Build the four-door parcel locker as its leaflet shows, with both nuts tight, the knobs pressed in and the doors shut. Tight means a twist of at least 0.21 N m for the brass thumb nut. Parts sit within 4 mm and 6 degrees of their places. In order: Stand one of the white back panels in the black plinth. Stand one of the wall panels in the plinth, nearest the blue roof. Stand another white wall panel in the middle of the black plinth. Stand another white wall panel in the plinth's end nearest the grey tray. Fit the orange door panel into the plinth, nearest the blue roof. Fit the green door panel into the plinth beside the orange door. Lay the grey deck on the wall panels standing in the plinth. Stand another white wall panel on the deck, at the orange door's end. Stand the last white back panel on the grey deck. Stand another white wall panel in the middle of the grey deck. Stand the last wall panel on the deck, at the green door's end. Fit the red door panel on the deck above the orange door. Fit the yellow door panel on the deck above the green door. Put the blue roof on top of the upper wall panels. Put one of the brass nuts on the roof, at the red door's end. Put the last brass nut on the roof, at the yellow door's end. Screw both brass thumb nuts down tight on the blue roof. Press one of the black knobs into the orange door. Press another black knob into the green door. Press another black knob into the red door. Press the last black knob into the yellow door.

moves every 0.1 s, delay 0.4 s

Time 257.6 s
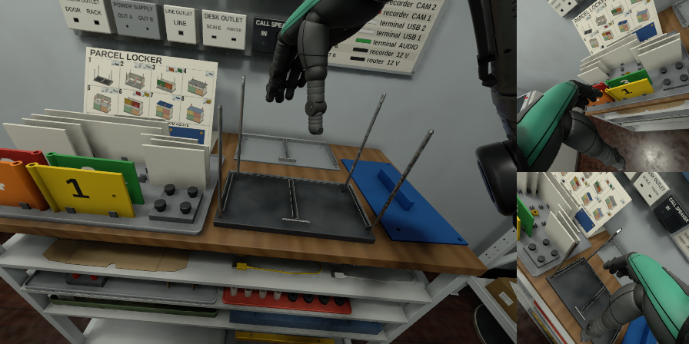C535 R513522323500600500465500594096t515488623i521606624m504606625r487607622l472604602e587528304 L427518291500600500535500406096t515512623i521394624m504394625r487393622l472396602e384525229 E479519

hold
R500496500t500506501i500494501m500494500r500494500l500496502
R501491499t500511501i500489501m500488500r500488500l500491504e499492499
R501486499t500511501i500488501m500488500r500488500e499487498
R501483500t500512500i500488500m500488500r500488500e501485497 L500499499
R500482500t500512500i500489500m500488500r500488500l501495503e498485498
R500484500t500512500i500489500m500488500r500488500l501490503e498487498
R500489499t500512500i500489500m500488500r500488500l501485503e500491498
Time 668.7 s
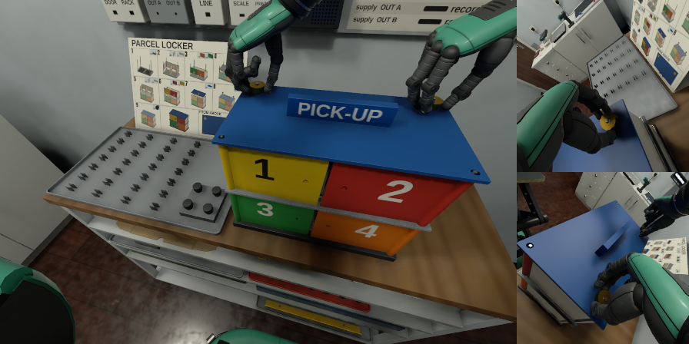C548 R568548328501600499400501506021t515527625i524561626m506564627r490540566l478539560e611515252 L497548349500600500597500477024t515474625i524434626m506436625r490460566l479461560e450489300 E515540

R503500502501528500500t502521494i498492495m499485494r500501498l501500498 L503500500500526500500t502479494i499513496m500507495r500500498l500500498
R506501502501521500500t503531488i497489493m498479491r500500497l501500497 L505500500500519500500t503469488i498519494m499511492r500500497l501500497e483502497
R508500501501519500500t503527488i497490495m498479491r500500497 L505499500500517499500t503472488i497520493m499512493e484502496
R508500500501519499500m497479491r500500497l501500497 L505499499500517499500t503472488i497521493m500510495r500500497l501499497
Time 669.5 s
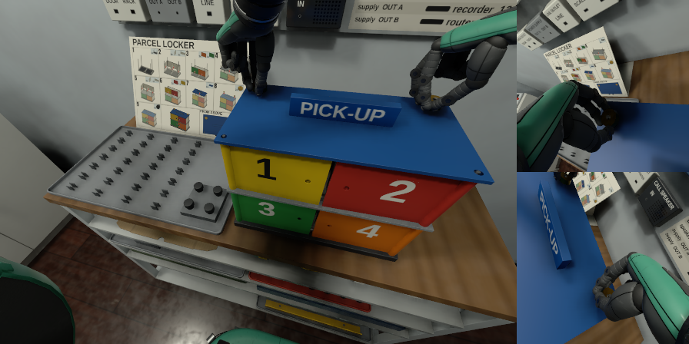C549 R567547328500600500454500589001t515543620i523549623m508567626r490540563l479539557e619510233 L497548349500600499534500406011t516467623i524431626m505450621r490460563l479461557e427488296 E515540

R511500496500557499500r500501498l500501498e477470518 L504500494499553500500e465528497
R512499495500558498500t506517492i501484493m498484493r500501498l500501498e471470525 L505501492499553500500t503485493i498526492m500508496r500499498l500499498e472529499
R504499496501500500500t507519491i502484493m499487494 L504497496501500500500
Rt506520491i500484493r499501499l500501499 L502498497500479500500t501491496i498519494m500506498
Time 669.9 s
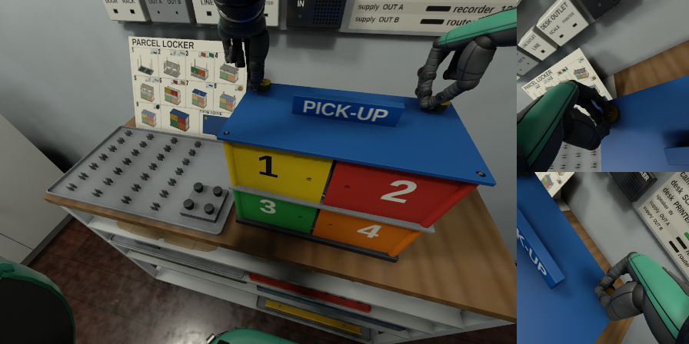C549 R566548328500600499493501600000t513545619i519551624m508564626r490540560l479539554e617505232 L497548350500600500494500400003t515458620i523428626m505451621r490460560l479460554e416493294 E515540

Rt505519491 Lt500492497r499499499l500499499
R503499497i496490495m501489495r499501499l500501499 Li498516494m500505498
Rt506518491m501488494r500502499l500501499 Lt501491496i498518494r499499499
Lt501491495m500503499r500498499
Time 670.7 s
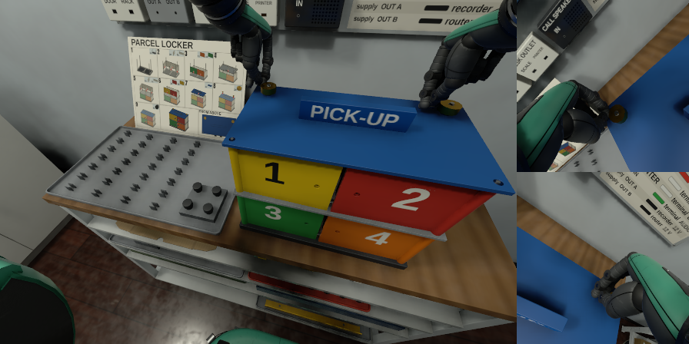C549 R567548328499600500531500595000t514548619i524544623m507554624r490542556l478541551e612500236 L497548350499600501458500409000t517445616i523441625m505460618r490458557l478458551e408498294 E515540

R508499496500481499500t503469505i504531503m500516500r500498505l501498507e508508489 L505498493499482499500t497536507i501485500m501471506r500501505l501503507
R508499497500467500500i501520500m500521501r500499504e513517487 L505498495499468500500t498528505i500484500m500478503
R504501498500455501500i499509498m499512500e514523490 L503500498499455501500i500492500m499489501r500500502l500501504
R501501501500448500500m499505501r500500502l500500502e511523496 L500501501500448500500t500504500i500498500
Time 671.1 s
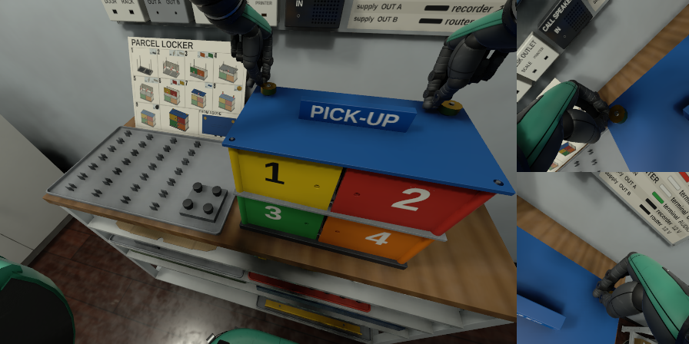C549 R567548328499600500531501595000t512548619i521546623m507555624r490543557l478541552e613500235 L497548350499600501458500409000t518446617i523440625m505457619r490458557l478458552e408498294 E515540

R499500502500446500500r500500502 L499500502500447500500i500501500m500498500r500500502
R499499501500446501500 L498500501499447501500r500500502e552486506
R500499500500445501500m500499500r500500502 L499500500499446501500
R500499500500445501500r500499501 L500500500500445501500r500501501e551498506
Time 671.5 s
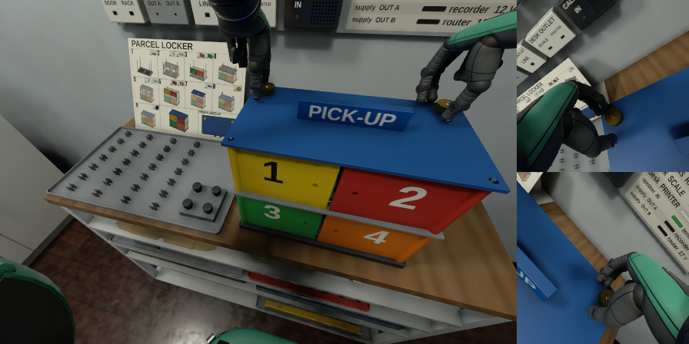C548 R569548328500600499490501600042t515518624i524574625m507576625r490541563l479539558e616506232 L498547349500600499497499400042t515481625i524423625m506426625r490459563l479461559e416492296 E515540

R499500500500444501500t499501500r500499501e484508540 L500500500500445501500
R499500501500449502500 L500500501499450501500
R498500503500458501500t496503500e480501534 L500500502499459500500
R498500503499472501500t493504499 L499501503500472500500t505497501
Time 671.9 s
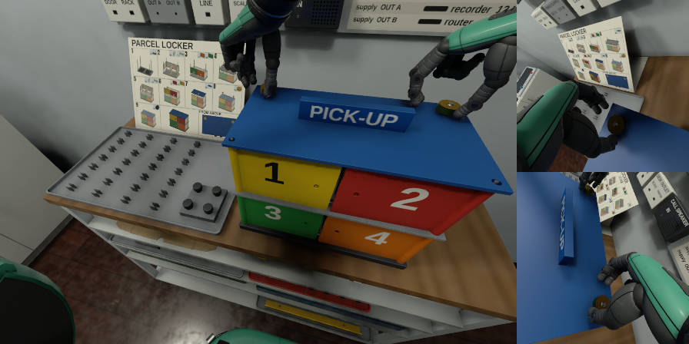C548 R569548328501600499425501566045t516516625i524576625m506577626r490541565l478539560e618513237 L498547349501600500565499424043t515482624i524424625m506424625r490459566l478461560e435486298 E515540

R497499502499486500500t494505499 Lt505496500
Rt494507499 Lt506494500
Rt494508499 Lt507493500
Rt495509499 L498500502499499500500t507492500
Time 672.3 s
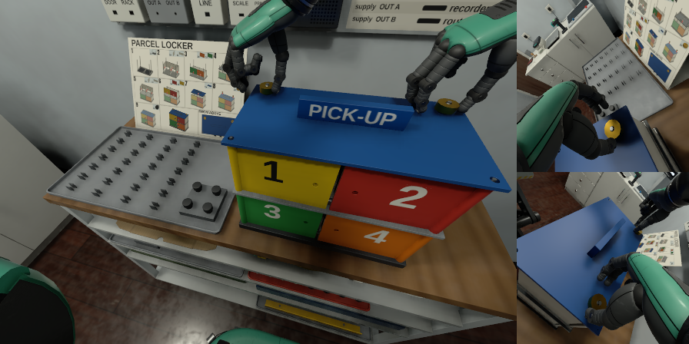C548 R569548328500600500400500503047t518514625i524577625m506576626r490540566l478539560e611515251 L498547348501600500598499481047t512486624i524424625m506424625r490460566l479461560e451489301 E515540

Lt507491500
Rt499509499 Lt507491500
R494500501t502502500i500496501m500495500 L495501504t504497500i500505500m500505500
R491500502t503501500 L493503506501499501500t503499500
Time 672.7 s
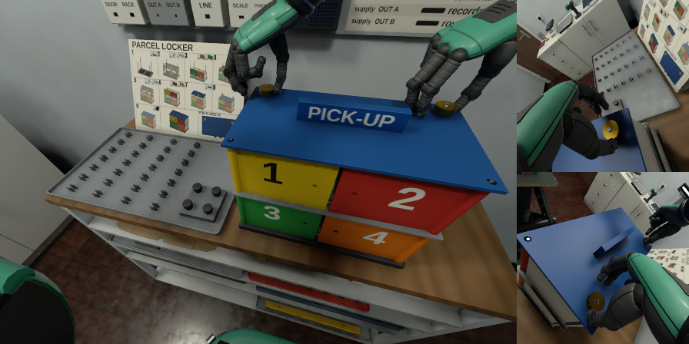C548 R569548328500600500400500491048t515513625i524577625m506576626r490540566l478539560e609515255 L498548349501600500600499492048t513487624i524424625m506424625r490460566l479461560e453490301 E515540

R490501502t503501500i500495500m500495500 L492503507t502498500i500505500m500505500
Rt502502500i500494500m500494500 Lt504498500i500505500m500505500
Rt501502500i500494500m500495500 Lt504499500i500505500m500505500
Ri500495500m500494500 Lt504499500i500505500m500505500
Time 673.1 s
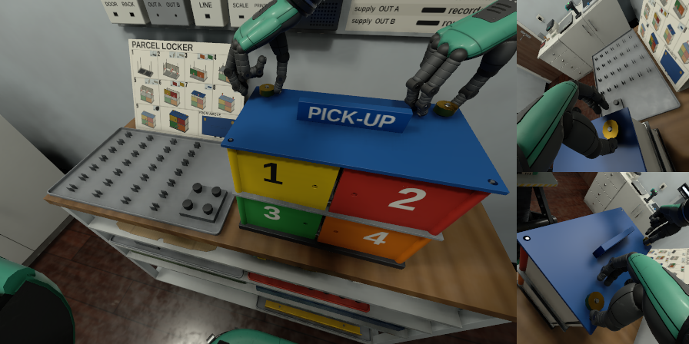C548 R569548328500600500400500491046t512514624i524576625m506575626r490540566l478539560e608515255 L498548349501600500600499492047t513487625i524425625m506425625r490460566l479461560e453490301 E515540

Rt501503500i500494500m500494500 Li500505500m500505500
Rt501503500i500494500m500494500 Li500505500m500505500
Ri500494500m500494500 Li500505500m500505500
Rt501503500i500494500m500494500 Li500505500m500505500
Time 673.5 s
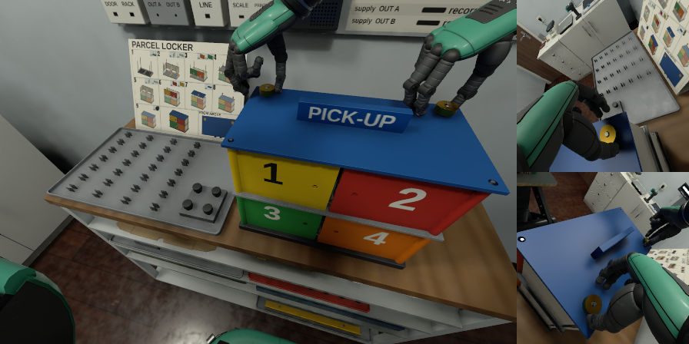C548 R568548328500600500400500491045t514508624i524569626m506568626r490540566l478539560e608515255 L497548350500600500600500492046t513493624i524432625m506432625r490460566l479461560e453491301 E515540

R498499500500506499500i500494499m500494499 L499500500500505500500i500505500m500505500
R498499500500517499500i500494499m500494499 L499500500500516500500i500505500m500506500
R499499499500532500500i500494500m500495500e516496474 L498500499500530500500i500505500m500506500
R499499498500545500500m500496500 L498499499500543500500i500506500m500506500e470488491
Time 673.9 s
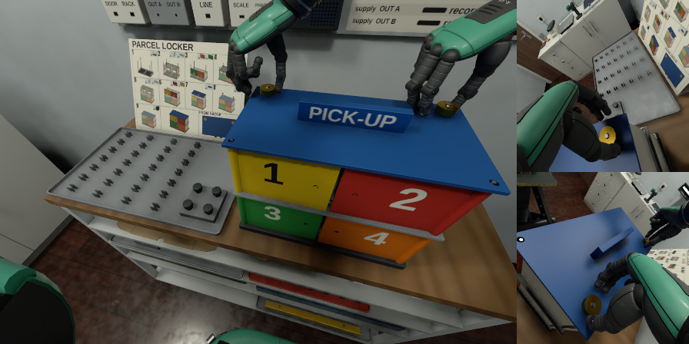C548 R567548328500600500400500491039t514506624i524562626m506560626r490540566l478539560e608515255 L497548350500600500600500492042t514495624i524438625m506438626r490460566l479461560e453491301 E515540

R498499496500552500500t503506500i500497500m500499500 L498499497499550500500i500506500
R497497497501555500500t503515500i499498498m500498498r500500499l500500499 L498498497500553500500t497491500i499502499m500501499
R496498499501555500500t503526497i498493496m499493495r500500497l501500497 L498500498500553499500t499481499i498505497m500505496r500500498l501499498e450502492
R497499501501555500500t503536492i496485494m499485492e502483477 L499501500500553499500t501467494i497513494m499513493r500500497l501500497
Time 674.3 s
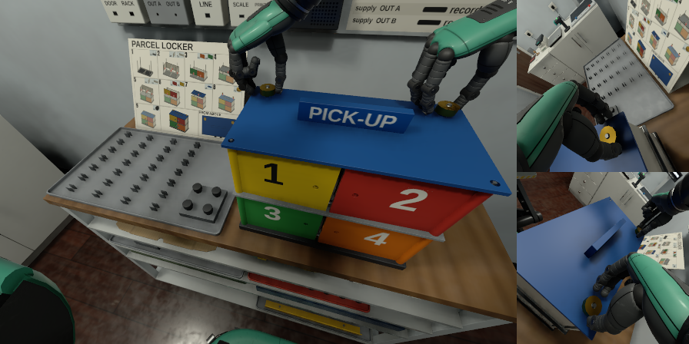C548 R567548329501600500401501513033t512506624i524554625m506553625r490540566l479539560e611514250 L497548350500600501596500472036t518495624i524444626m506445626r490460566l479461560e449489300 E515540

R499500501501555500500t502532491i497486495m499485493r500500497l501501497 L500501501500553500500t503464491i496516494m498515492r500500497l501500497
R501500500501555500500t501521493i497489496m499484493r500500497l501500497 L501499500500553500500t499500501i501494502m501496503r500500502l500500502
R502500498500555499500t502517494i497486494m499485493l500500498e484472506 L502499497500553499500t499502502i499498500m501493504r500500502l500500502e454526495
R503499497500555499500t503519493i500489494m499491494r500500497l500500498 L502499496500553499500t500491498i497504497m500499500r500499499l500499499
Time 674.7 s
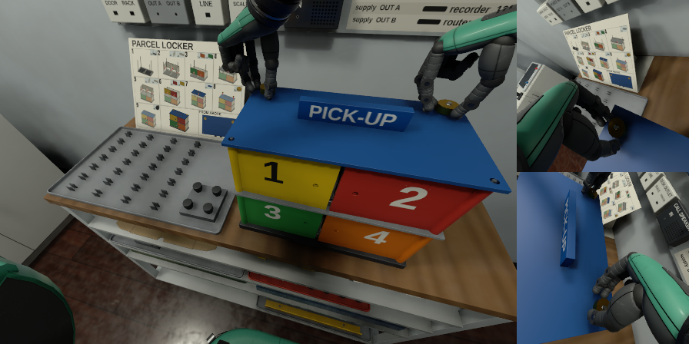C548 R567548328501600499436501577016t516518624i523549624m506550623r490540565l479539558e617511236 L497548350500600500554500416022t515487624i523450624m506450624r490460566l479461559e432487298 E515540

R503499497500555499500t503520492r500501497l500500498e471467522 L502499497500553499500t503471488i496515493m499511493r500500497l501500497
R504500498500556499500t503522491l500501498 L502500498500554499500t503474489i496516493r500500497l501500497
R504500498500556499500t503520491r500501498l500501498 L502499498500554499500t502480491r500500497l501500498
R503501498499556499500r499501498e459480535 L502500497500553499500m500506496r500500497l500500498e498523510
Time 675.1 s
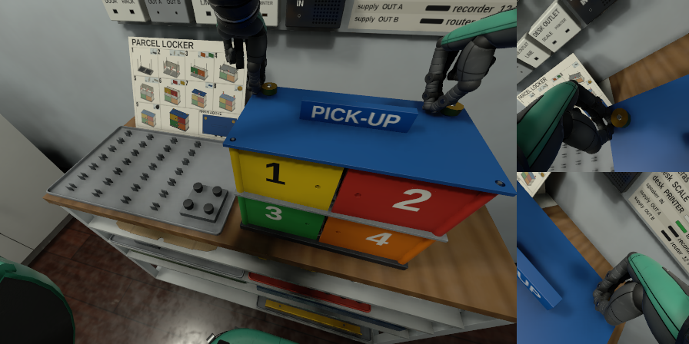C549 R567548328500600499507501600000t515536621i521544623m506543623r490540561l479539555e615502233 L497548350499600499484499401002t516469623i523451624m506454623r490460565l479461559e413494295 E515540

R503501497499555499500i497489494m499493495l500501499 L504499496499553499500t499505504i502498501m501491505r500500504l500500504
R502501497499555499500r500501499l500501499 L505499495499553500500t499503504
R502502498500550500500r500501499l500501499e467501530 L504500497499554500500l500500504e527513522
R501502500500540500500r500501499 L503501499499554499500t499497502e535508523
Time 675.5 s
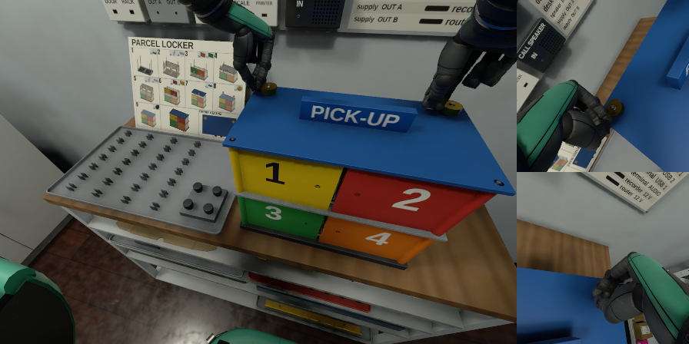C549 R567547328500600500574500567000t516539621i522546623m506542622r490541558l479540552e603491243 L496548350499600500421499438000t516458620i522452624m505459620r490460562l479461556e404506295 E515540

R500501500499527500500 L503501498499549499500t499496500
L503501497499540500500t500494498i499503499m501497502
L503502497499527501500t501483493i498508497m500502499r500500498l500500498
L502502496499513501500t503471486i496514494m499507496r500500497
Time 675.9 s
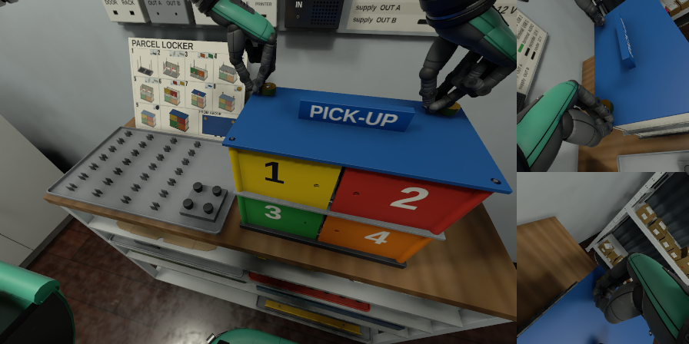C548 R568547328500600501600500498000t516539621i522546624m505542621r490542556l478541551e587487257 L496548350499600501400499506000t516462624i524450625m505454623r490460565l479461559e409513303 E515540

Lt503468483i495515493m499508495l501500497
Lm499506496r500500497l501499497
Lt501479489i493511494m499502498r500500497
Lt503476487i493514493m499504498r500500497l500500498
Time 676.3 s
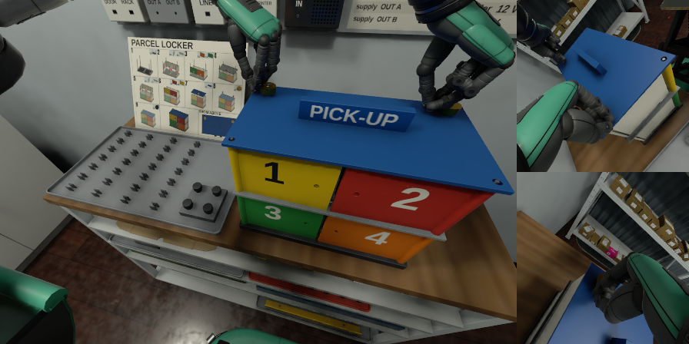C549 R568548328501600500597499474000t516539621i522546624m505542621r490543556l478542551e583488261 L496547350500600500419500558000t516459624i524451625m506457622r490460565l479461559e422515309 E515540

Lt503477487r500500497l500500498
R501500501 Li495518492l500500498
Lt502478487i495517492m499503498r500499497l500499498
R500501501500501500500 Lt502479488i494515493l500499498
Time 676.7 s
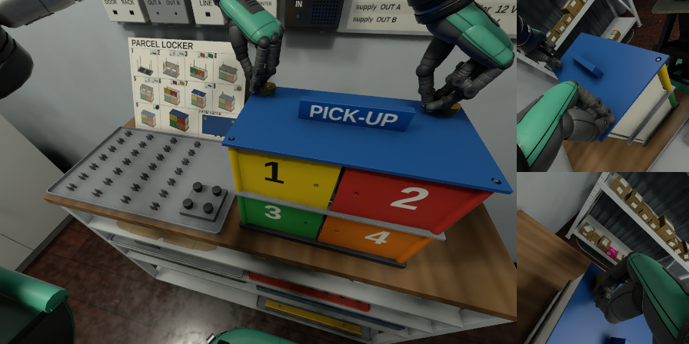C548 R568548328501600500597499475000t516539621i522546624m505542621r490543556l478542551e583488261 L497548350500600500421500561000t516451621i525450625m505460619r490460561l479460555e423515310 E515540

hold
Lt503477487i494518492m499505498r499499499l500499499
Rt502518493m499494496 Lt503478487i493515493m499505498
Rt501509497i500498498m500503499r500499502l500499501 Lt501490494i495507496m500497501r500500501l500500501
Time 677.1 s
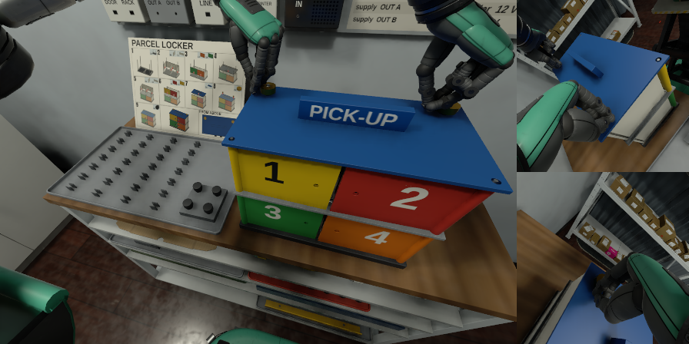C548 R568548328501600500597499475000t516539621i522546624m505542621r490543556l478542551e583488261 L497548350500600500421500561000t516451621i525451625m505460619r490460558l479460553e423515310 E515540

Rt500492502i502516502m501517503r500498507l501498505 Lt500514502i499489501m502478506r500501504l501503503
Rt499479504i503525502m502527504r500498506l500499505 Lt500528504i500474501m502466507r500501508l500501504
R502501500i501527502m501531504l501499507 L501500501t500532505i501479501m501468507l500501504
R505502499500500500500t499485502i501526502m500530504r500500502 Lt498526503i499482500m501469507
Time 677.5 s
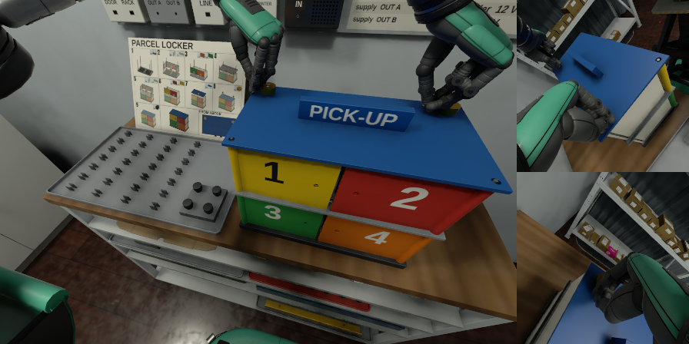C548 R568548328501600500596499474000t516539621i522546624m505542621r490543556l478542551e583489262 L497548350500600500421500561000t516450621i525453625m505461619r490458557l478459551e423515310 E515540

Ri501526502m500528504r500500502l501499503 Lt499511500m500469506r500500502
Ri500526501m500526503r500500502 Lm500465506r500500502l501500502
R512504498i501527501m500526503r500500502 Lm500463506
Ri501528501m500526504r500500502 Lm501464505
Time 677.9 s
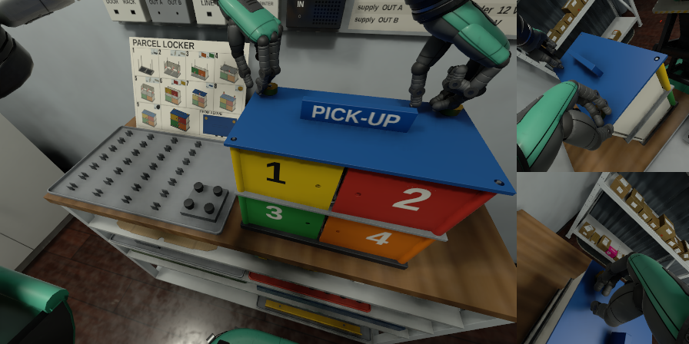C548 R567547328501600500597499474020t515523625i523558623m506558621r490540562l478540556e583488262 L496547350500600500420500560017t516472624i525432626m506447619r490460563l478460555e424515310 E515540

Ri501529501m501525504 Lm501463505l500500502
Ri501529501m501525505 Lm501462505
R517504497500499500500i501530501m502525505 L513504494499500502500m502462505
R517505497500489501500i502530501m502525505 L512504494499491502500m502461505
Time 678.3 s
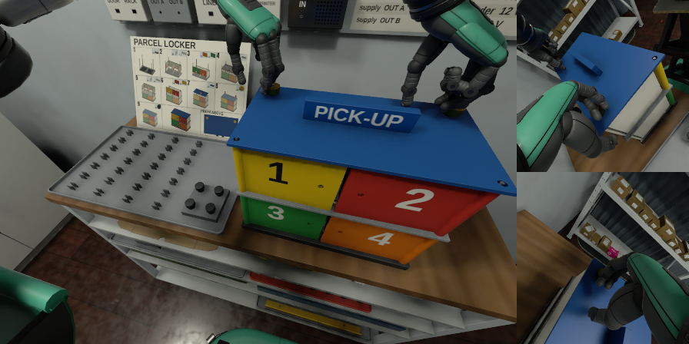C549 R566547329501600500597499475036t515517625i523567623m505570621r490540564l479539559e584488262 L496547351501600500420501560037t515482624i523424626m505437619r490460566l479461558e424515309 E515540

R518505497500477501500i502531500m503525504 L512505494500479502500m503460506e479499491
R519506498500463501500i502531499 L512506495500465502500e469495485
R519506501500452501500i503529498 L514507497499454502500m501462504e465493480
R516507504500446501500m504520502e541504465 L513507499499449502500m500467502e467491478
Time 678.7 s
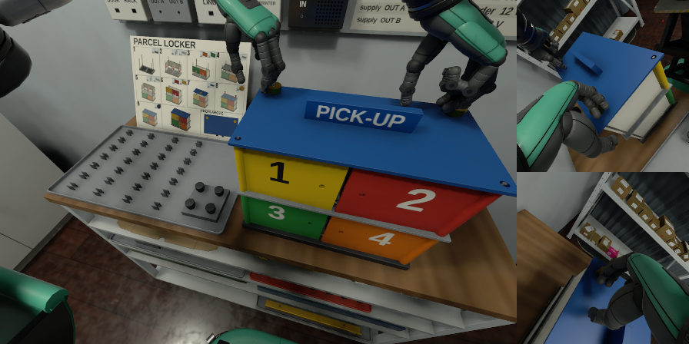C549 R566546329501600500597499476040t515517625i523571624m505574623r490540566l479539559e584488261 L496547351502600500419501559039t515483624i523424626m505434619r490460566l479461560e425515309 E515540

R513507506500444501500i502516498m504517502e543511464 L511507501499448501500m499470501e475487478
R510508506499444502500i500503500m504514502e544520464 L510507502499448501500m499476502
R508508505499443502500i499481501m504518502e542527465 L509506502499447501500m500496500
R504502502500443502500i498478502m500494499e538530467 L506502501500447501500i501492500m500523500
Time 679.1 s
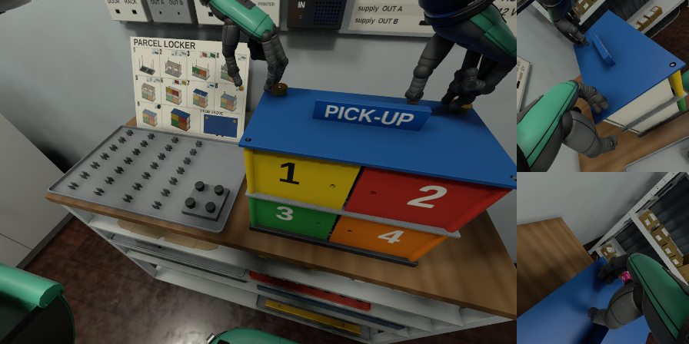C548 R567546328501600499598499522051t515517625i524585626m505581626r490540566l479539559e592487255 L496546351501600500402501518045t515483624i523424626m508422624r490460566l479461560e413513305 E515540

R500499499501444501500i499483500m498486498e532532473 L502499498501447500500i501497500m500525499
R498497498501444501500m498486498 L499498498501447500500m500518499
R499499498501444501500m499489498 L499499499501447500500m500508499
R501500501501445501500e511524498 L500500501501447501500i500501500
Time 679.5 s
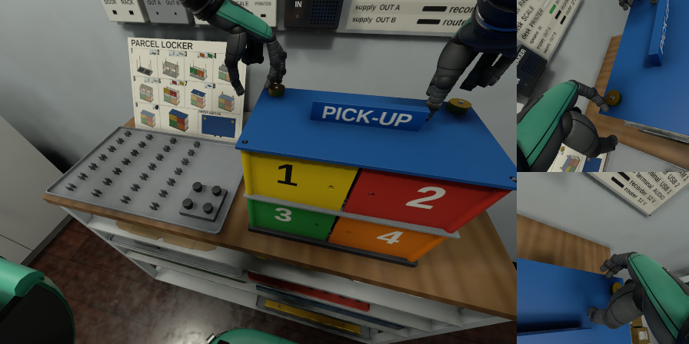C549 R568548328501600498555501583060t515518625i525593625m508593628r490540566l479539559e606493240 L496548350500600499415499448056t515483624i523426626m506397626r490460566l479461560e403506296 E515540

R502501502500445501500m500499500 L501500501500447501500e543481510
R501500501500445501500 L501500501500446501500
R500499500500444502500 L500500501500446501500
R500499500500444502500 L500500500500447501500
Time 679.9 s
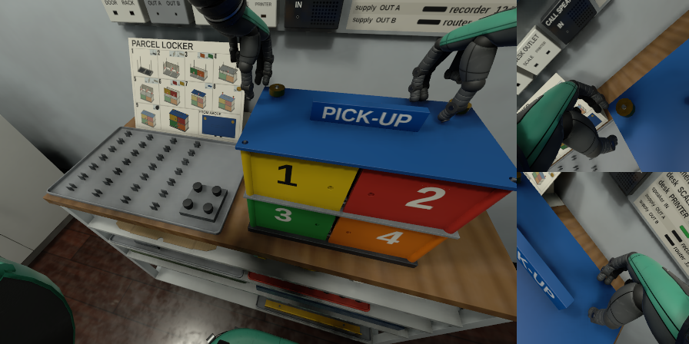C548 R567548328501600499480502598044t515517625i524576625m507578626r490540566l479539559e617506233 L497548350501600499472500404045t515483624i524423625m507422626r490460566l479461560e410495294 E515540

R500499501500446501500e481507540 L501500499500447501500e552494505
R500500502500454501500 L501500500500447501500
R501500504500465501500t490500499 L501501501500448501500e545504505
R501501505500480501500 L502501503500456501500t504501500
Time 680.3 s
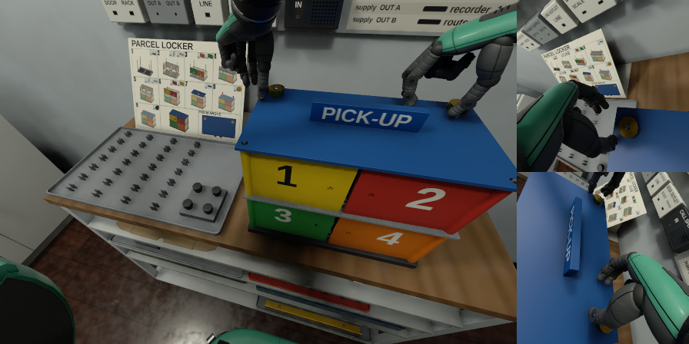C548 R567548328501600499418502557044t515517625i524576625m507576626r490540566l479539559e616512240 L496548350501600500544499410044t515482624i524424625m507423625r490460566l479461560e427489298 E515540

R501501506500491500500t487500499 L502501503500466501500t506501501
Rt486500499 L501502503500481500500t508502501
Rt484500499 L501502503500492500500t510503501
Rt483500499 Lt512504501
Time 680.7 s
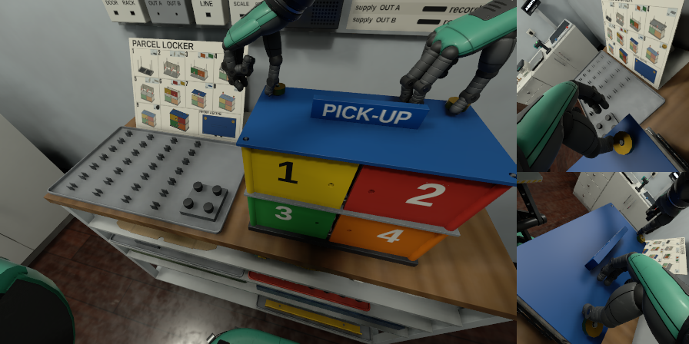C548 R567547328500600500400500497043t525518625i524576625m507576626r490540566l479539559e610515254 L496548350500600500593500463043t510482624i524424625m507423625r490460566l479461560e446488301 E515540

Rt482499499 Lt513505501
Rt488501500i501498500m500496499 Lt509499501i500503500m500503500
R501503505t493504500i501496500m500494499 L503502506t506496501i500505500m500505500
R502504507501499500500t495504500m500495500 L504503508t505496501i500505500m500505500
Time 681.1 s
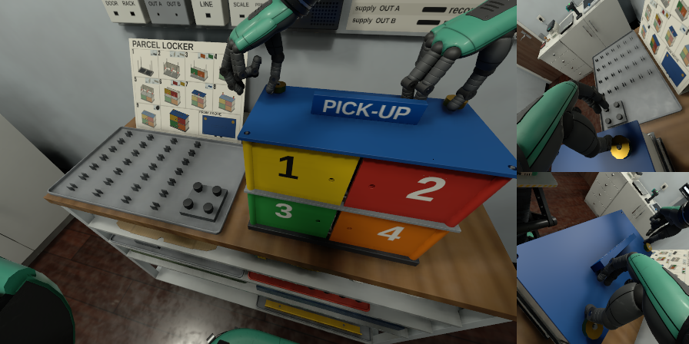C548 R567547328500600500400500490042t522518624i523576625m507576626r490540566l479539559e608515256 L497548349500600500600500492041t509480624i524424625m507423625r490460566l479461560e452491302 E515540

Rt495504500i501496500m500496500 Lt506496501i500505500m500505500
R502503505t497502500i500496500m500496500 Lt508495501i500505500m500505500
Rt497501501i500496500m500495500 Lt510495501i500505500m500505500
R502502503500501500500t497501500i500496500m500495500 L501503505501500500500t511494501i500505500m500505500
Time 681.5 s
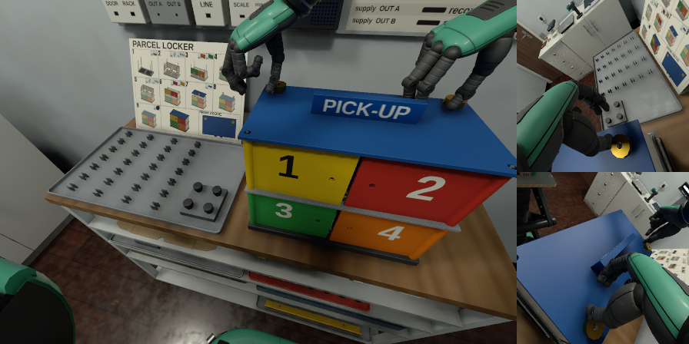C548 R568547329500600500400500491035t519521624i523572625m507572625r490540566l479539559e608515256 L497548350500600500600500492035t508477624i524427625m507427625r490460566l479461560e453491302 E515540

R501502503500511500500t497501500i500496500m500495500 L501503505500510500500t509496501i500505500m500505500
R502502502500524500500t498501500i500496500m500495500e513496480 L502502502500523500500t504498501i500505500m500505500
R502500499500539500500t500502501i500496500m500495500 L501499499500537500500t501496500i500506500m500505500
R501499497501549500500i500496500m500495500 L499499498500546500500t501496500i500506500m500505500e466488491
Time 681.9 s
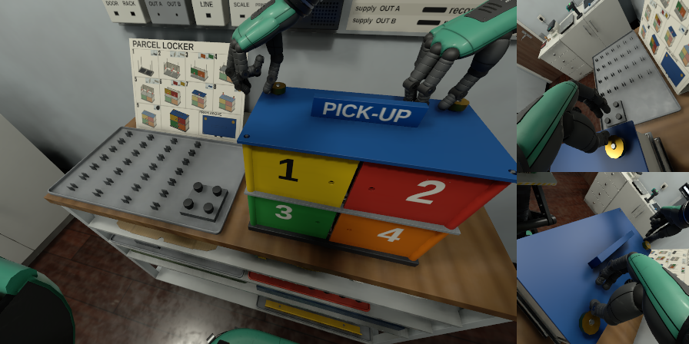C548 R568548329500600500400500490022t518530624i524568625m507567625r490540566l479539559e608515257 L497548350500600500600500493019t508468623i524434625m507433625r490460566l479461560e454491302 E515540

R500499498501554501500t501501501i500496500m500495500 L499499498500551500500t500496500i500506500m500505500
R500499499501552501500t501502501i500496500m500495500e512490465 L500499499501550500500t500496500i500506500m500505500
R499499500501541501500t500504500i500496500m500495500 L500499500501539500500t500496500i500506500m500506500
R499499500501527501500t500505500i500495500m500495500 L499500500500526500500t500496500i499505500m500506500
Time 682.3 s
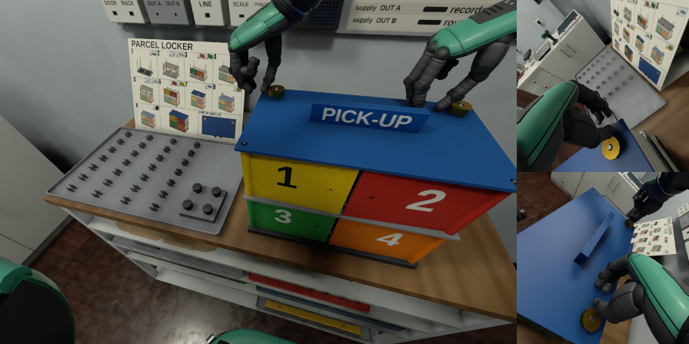C548 R568549330501600500404501529013t514533624i524563625m507561625r490540566l479539559e612514249 L498549351500600500590500456010t515465624i524440626m507439625r490460566l479461560e448489301 E515540

R500500500501520500500t500505500i500495500m500495500 L500501500500518500500t500498500i499502500m500501500
R501500501500518500500t500505500i500495500 L501500500500516499500t500491497i498506498m499505498r500500499l500500499
R500500500500517500500t500505500i500495500e498491495 L500500500500516499500t502479491i497511495m499510494r500500497l500500497e484503496
R500499500500518500500t501507498i499497499m499496499 L499500500500517500500t504469484i496516492m498515491l501500497
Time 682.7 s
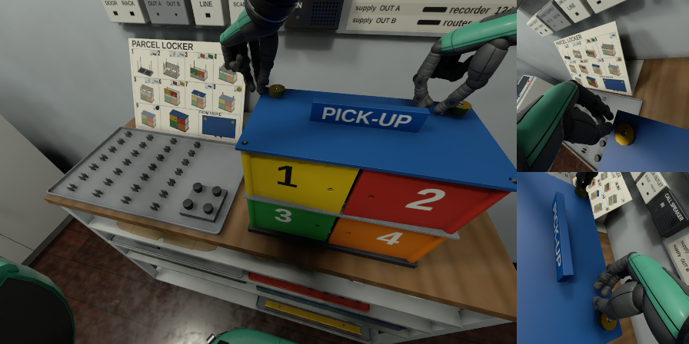C548 R568549329500600500441500580005t515536625i524558625m507554625r490540566l479539559e618511236 L498548351500600500548501412000t515460624i524447626m507446626r490460566l479461560e432487298 E515540

R499500499500528499500t502520492i497491496m499491495r500500498l500501498 L499500500500527500500t504469484i496516492m498514492r500500497
R500500500500541500500t504530484i496486493m498485491r500500497l500500497 L500499500500540500500r500500497l501499498
R499500500500550500500t504531483i496485493m498485490r500500497l501500497e483472509 L499500500500548500500t504471484r500500497l500500498e460524496
R499499500500554500500t504527485m498487492r500500497l501500498 L499500500500551499500t503477488i497513494m497511494r500500497l500500498
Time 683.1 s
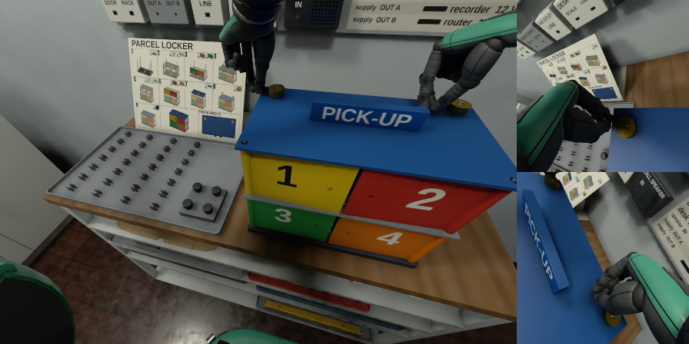C548 R568548329499600500463499593000t515541625i524552626m507551626r490540566l479539559e617508233 L498549350500600500526500403000t515456623i523450625m507450624r490460564l478461558e425489297 E515540

R499499500500555499500i495487494r500500497l501501498 L499500500499552499500t503478488r500500497l500500498e471527498
R500500500499555499500t503525486i494490495r500500497l500500498e469479534 L499501501499553499500t503479489i497513494m497510494l500499498
R500499501499555499500t502520488i495492496m498488492r500500497l500500498 L500501501500553499500t502484492i498511495m497508495r500499498l500499498
R500500501499555500500t502518490m499490494r500501497l500500498 L500500501500552499500
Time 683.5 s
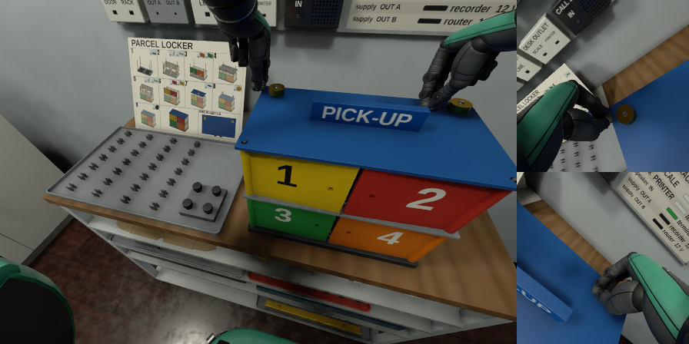C548 R568548329499600500520500598000t516548622i526548624m506548624r490540563l479539556e614501233 L498548350499600500471500404000t515452622i523451625m507451624r490460561l479460555e412495296 E515540

R500500500499555500500l500501498e459488536 L500500501500552499500t502483492r500498499
R499500499499555500500t503519488i496489494m499491494r500501498l500501498e458491533 L500500500499553500500t504476486i494513493m499512492l500499499
R499499499499548499500i496488494 L500500500499553500500t504476486m500511493r500499499
R499500499499539499500i495489495r499501499l500501499 L501499499499553500500l500499499e538509524
